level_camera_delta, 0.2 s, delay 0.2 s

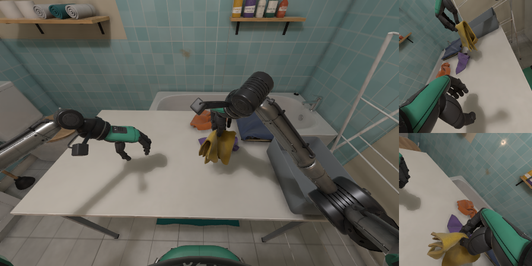R 58 324 338, 0 100 1, -25 -1 97, 2, tips 11 33 124, 22 50 126, 4 52 127, -13 48 122, -28 49 109. L -229 413 306, 1 100 -1, -89 0 -46, 47, tips 15 -16 125, 21 -78 125, 4 -78 125, -12 -78 122, -28 -80 109. Base. Head 0 41. Camera 573, 0 70 71, 100 0 0

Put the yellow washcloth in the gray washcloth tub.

R512495499500501500498t510545475i496474486m501483490r500499500l500501500 L500500500t500500500i500499500m500500500r499500500l500500500 B500500500
